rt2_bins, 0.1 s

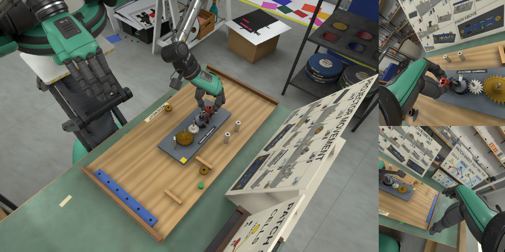R 418 -106 325, 0 0 -100, 100 0 0, 96, tips 15 -12 123, 21 106 124, 4 106 125, -13 107 122, -28 104 102. L 516 183 72, 3 0 -100, -80 -60 -3, 17, tips 16 -30 124, 24 -62 126, 7 -62 125, -10 -43 56, -22 -42 51. Base. Camera 875 -282 724, -43 44 -79, 71 70 1

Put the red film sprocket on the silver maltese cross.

0 128 128 128 128 128 128 0 128 128 128 128 128 128 128 128 128 128 128 128 128 128 128 128 128 128 128 128 128 250 128 128 128 128 128 128 128 128 128 128 128 128 128 128 128 128 128 128
